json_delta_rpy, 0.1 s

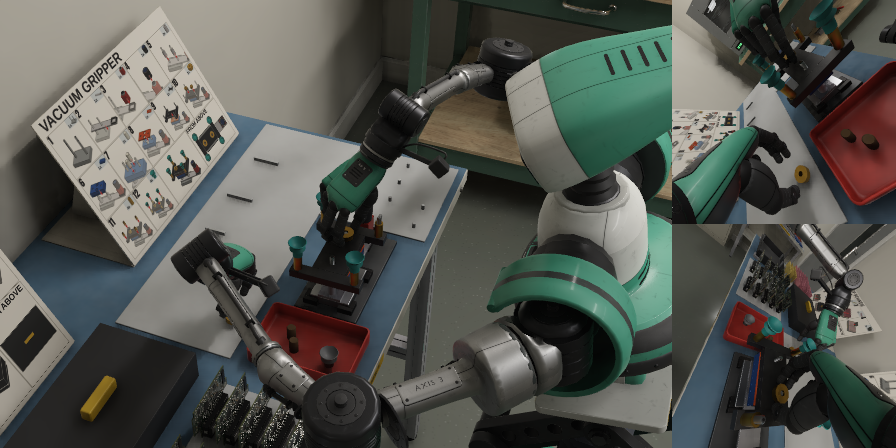R 436 -18 109, 15 -8 -99, 42 91 -1, 27, tips 14 29 124, 25 70 125, 6 70 125, -10 40 62, -21 40 56. L 571 146 54, 16 -1 -99, 0 100 -1, 40, tips 15 -20 125, 24 -74 126, 6 -74 125, -10 -40 66, -21 -39 60. Base. Camera 28 1088 1169, 27 -70 -66, -93 -37 0

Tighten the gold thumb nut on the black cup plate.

{"right": {"position": {"x": 0.6, "y": -0.5, "z": 0.0}, "rotation": {"roll": 0.0, "pitch": 0.0, "yaw": 10.5}, "grip": 0.29, "thumb": {"thumb_x": 1.2, "thumb_y": -2.4, "thumb_z": 0.0}, "little": {"little_x": -0.4, "little_y": 0.0, "little_z": 1.0}}}
